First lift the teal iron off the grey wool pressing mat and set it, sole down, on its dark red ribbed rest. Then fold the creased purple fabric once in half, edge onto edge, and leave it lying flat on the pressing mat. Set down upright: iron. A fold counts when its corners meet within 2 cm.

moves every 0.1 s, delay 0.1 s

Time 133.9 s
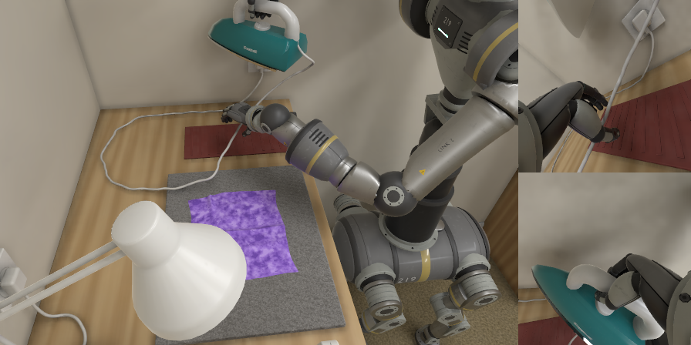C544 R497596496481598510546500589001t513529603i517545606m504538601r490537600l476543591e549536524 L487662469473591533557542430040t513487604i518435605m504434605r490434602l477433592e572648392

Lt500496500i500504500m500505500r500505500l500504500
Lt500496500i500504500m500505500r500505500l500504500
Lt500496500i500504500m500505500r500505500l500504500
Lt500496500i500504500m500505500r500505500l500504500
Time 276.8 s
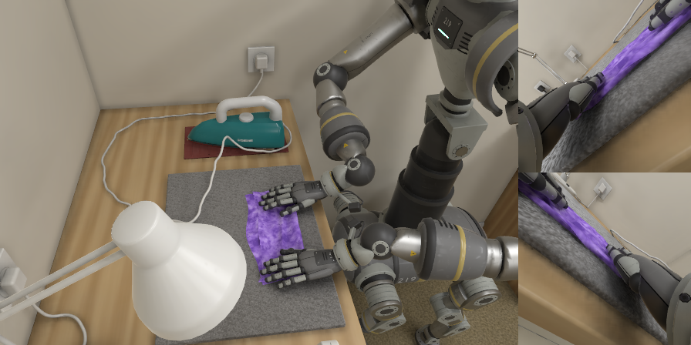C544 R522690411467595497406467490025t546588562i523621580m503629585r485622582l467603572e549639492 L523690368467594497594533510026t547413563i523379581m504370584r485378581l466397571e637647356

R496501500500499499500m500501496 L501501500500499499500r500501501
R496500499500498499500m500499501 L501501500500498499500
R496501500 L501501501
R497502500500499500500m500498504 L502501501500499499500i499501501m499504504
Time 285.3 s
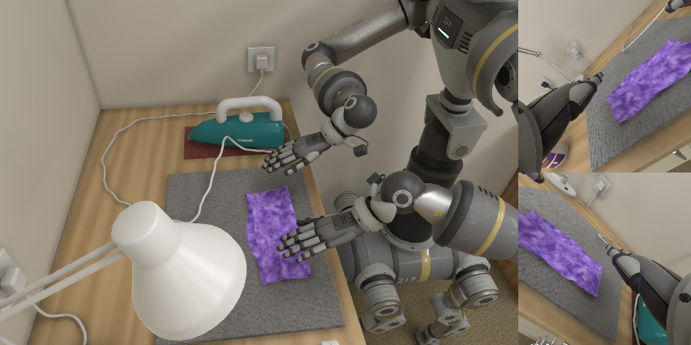C544 R526662420488599499402488487025t547587562i523621581m504629586r485622582l467603572e541630502 L533661367488599499598512513025t547413562i523379582m504371585r485379582l466397571e635628341

R500490502e496493500 L501491500
R500486502 L501487500
R500484503 L501484500
R500481504 L502481500
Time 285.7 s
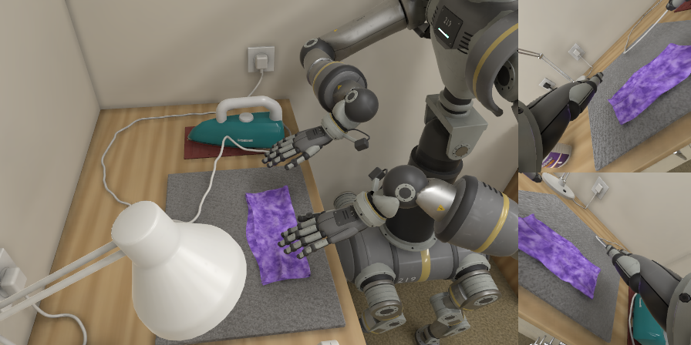C544 R526656421488599499402488487025t547587562i523621581m504629586r485622582l467603572e540627503 L533656367488599499598512513025t547413562i523379582m504371585r485379582l466397571e635625339

R501480504 L502481501
R501480504 L502481501
R500481503e494489500 L502480500
R500481503e492483500 L502481500
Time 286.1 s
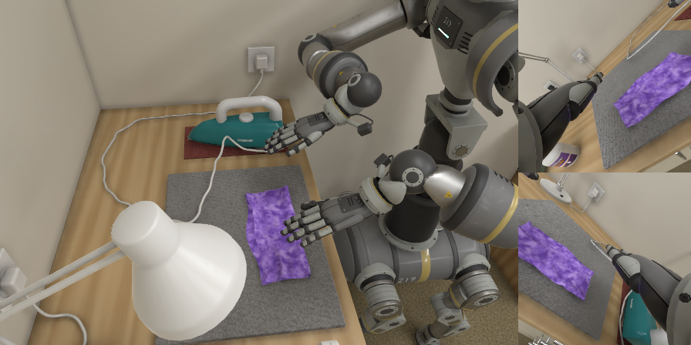C544 R527649423488599499402488487025t547587562i523621581m504629586r485622582l467603572e538625503 L534648367488599499598512513025t547413562i523379582m504371585r485379582l466397571e634622338

R501483503e491479501 L501483501
R501486503e492480502 L500486501
R501489503 L501490500
R500494501 L501495500
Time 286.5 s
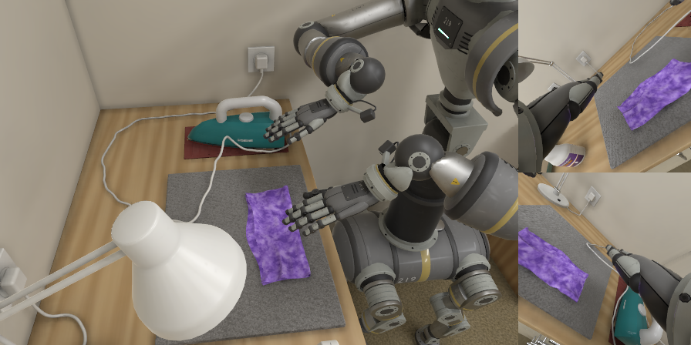C544 R527641424488599499402488487025t547587562i523621581m504629586r485622582l467603572e535616504 L534641367488599499598512513025t547413562i523379582m504371585r485379582l466397571e633617336

Re499496500
hold
hold
hold
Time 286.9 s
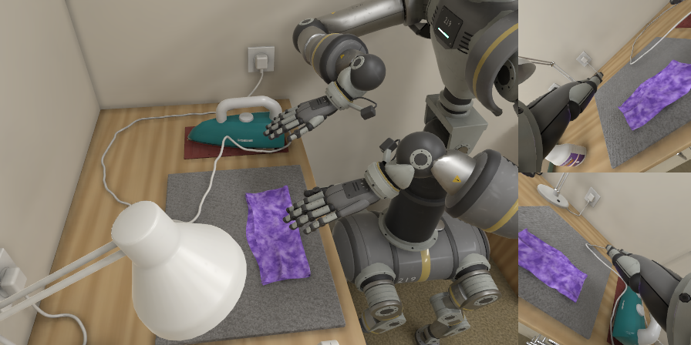C544 R527641424488599499402488487025t547587562i523621581m504629586r485622582l467603572e534615504 L535641367488599499598512513025t547413562i523379582m504371585r485379582l466397571e633617336

hold
hold
hold
hold
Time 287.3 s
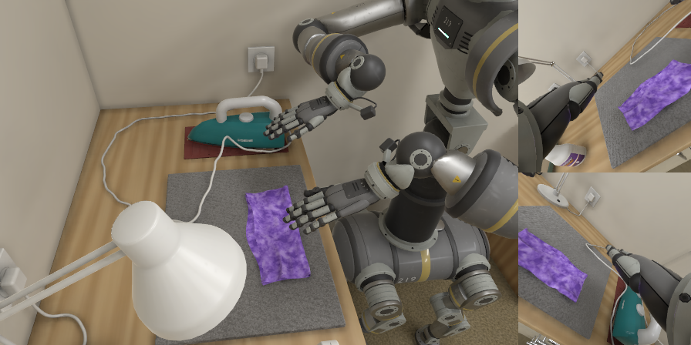C544 R527641424488599499402488487025t547587562i523621581m504629586r485622582l467603572e534615504 L535641367488599499598512513025t547413562i523379582m504371585r485379582l466397571e633617336

hold
hold
hold
hold
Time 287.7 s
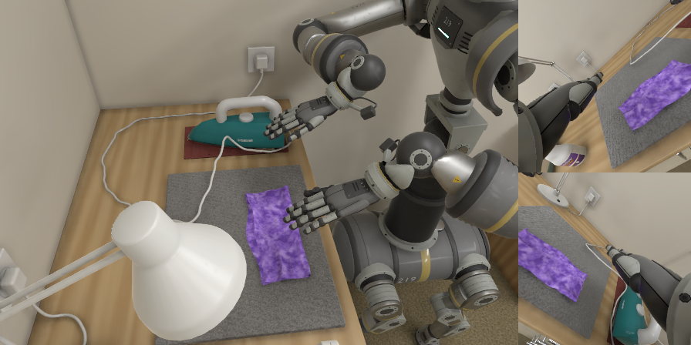C544 R527641424488599499402488487025t547587562i523621581m504629586r485622582l467603572e534615504 L535641367488599499598512513025t547413562i523379582m504371585r485379582l466397571e633617336

done
